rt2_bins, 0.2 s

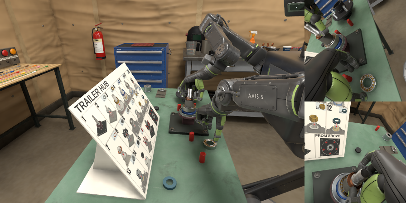R 389 -34 122, 12 18 -98, 80 -60 -1, 19, tips 17 23 106, 17 69 108, 6 45 63, -10 42 57, -22 41 52. L 312 104 64, 0 0 -100, -28 96 0, 53, tips 15 -13 125, 24 -81 125, 6 -81 126, -10 -40 66, -21 -39 60. Base. Camera 428 629 423, 16 -89 -43, -99 -17 -2

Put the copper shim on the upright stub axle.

0 128 128 127 128 128 128 245 128 128 128 128 128 128 128 128 128 128 128 128 128 128 128 128 128 128 128 128 128 113 128 128 128 128 128 128 128 128 128 128 128 128 128 128 128 128 128 128
